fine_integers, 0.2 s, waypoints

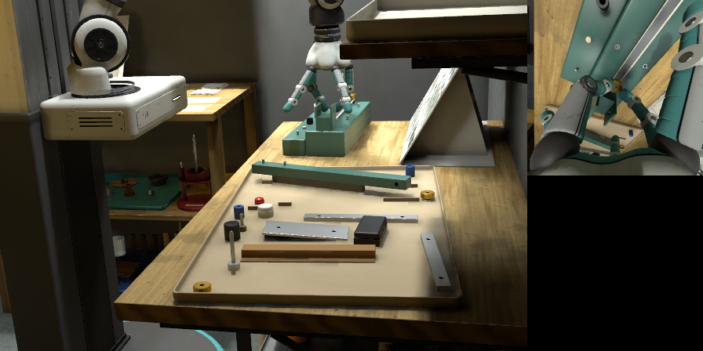R 502 228 103, 0 0 -100, 90 -44 0, 81, tips 0 -15 146, 110 -36 131, 9 11 147, -68 95 129, -112 -37 130. Base. Camera 764 -1410 438, -24 93 -29, 97 24 -6
50250,22785,10325,26669,16588,77,8121,0,-1458,14641,10980,-3634,13146,856,1126,14679,-6844,9501,12938,-11193,-3650,13001,0,0,0

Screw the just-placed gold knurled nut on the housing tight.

50230,22775,10262,22294,22045,-26,8155,0,-1476,14662,11048,-3658,13213,875,1122,14673,-6866,9533,12905,-11278,-3645,12907,-5,7,4
